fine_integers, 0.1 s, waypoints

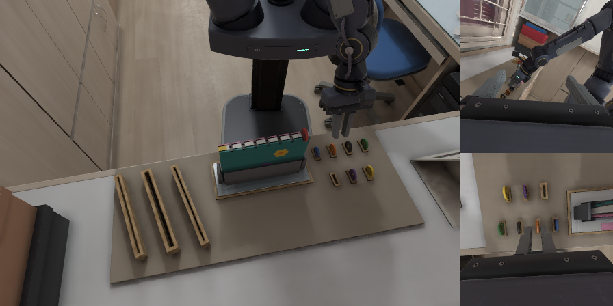R 467 132 97, 34 7 -94, 21 -98 0, 16. L 294 341 338, 48 -88 -7, -83 -47 31, 110. Camera 887 -114 684, -52 -5 -85, -3 100 -4
46680,13164,9737,-30437,-3170,-5459,1558,29400,34104,33842,16902,-6753,13046,11000

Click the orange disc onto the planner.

46685,12968,7137,-30392,-3179,-5476,1558,29350,34080,33874,16900,-6766,13054,11000
